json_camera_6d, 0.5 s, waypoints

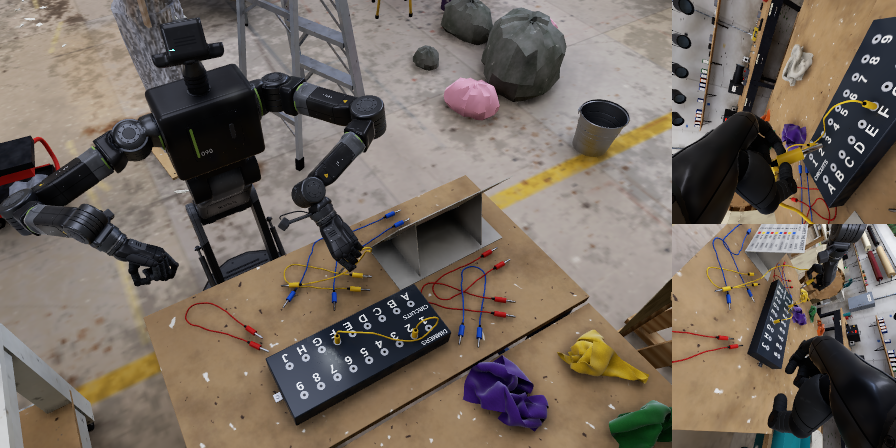R -439 148 1231, 12 89 43, 97 -19 12, 17, tips 17 25 106, 17 69 107, 6 43 74, -10 40 66, -21 39 60. L 45 99 1317, 51 51 69, -26 -68 69, 3, tips 18 -34 106, 18 -58 108, 7 -45 63, -10 -43 56, -22 -42 51. Base. Camera 1365, -3 -64 -77
{"right": {"position": [-0.439, 0.148, 1.231], "rotation": [-0.194, -0.407, 0.892, 0.973, -0.193, 0.123], "gripper": 0.017, "thumb": [0.017, 0.025, 0.106], "index": [0.017, 0.069, 0.107], "middle": [0.006, 0.043, 0.074], "ring": [-0.010, 0.040, 0.066], "little": [-0.021, 0.039, 0.060]}, "left": {"position": [0.045, 0.099, 1.317], "rotation": [-0.818, 0.531, 0.220, -0.256, -0.680, 0.687], "gripper": 0.003, "thumb": [0.018, -0.034, 0.106], "index": [0.018, -0.058, 0.108], "middle": [0.007, -0.045, 0.063], "ring": [-0.010, -0.043, 0.056], "little": [-0.022, -0.042, 0.051]}, "base": [0.000, 0.000, 0.000]}

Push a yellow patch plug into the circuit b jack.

{"right": {"position": [-0.439, 0.148, 1.231], "rotation": [-0.195, -0.408, 0.892, 0.973, -0.193, 0.124], "gripper": 0.017, "thumb": [0.017, 0.025, 0.106], "index": [0.017, 0.069, 0.108], "middle": [0.006, 0.043, 0.074], "ring": [-0.010, 0.041, 0.066], "little": [-0.022, 0.039, 0.059]}, "left": {"position": [0.169, 0.169, 1.379], "rotation": [-0.698, 0.582, 0.418, -0.240, -0.739, 0.629], "gripper": 0.000, "thumb": [0.020, -0.050, 0.096], "index": [0.022, -0.041, 0.097], "middle": [0.007, -0.045, 0.063], "ring": [-0.010, -0.044, 0.056], "little": [-0.021, -0.041, 0.051]}, "base": [0.000, 0.000, 0.000]}
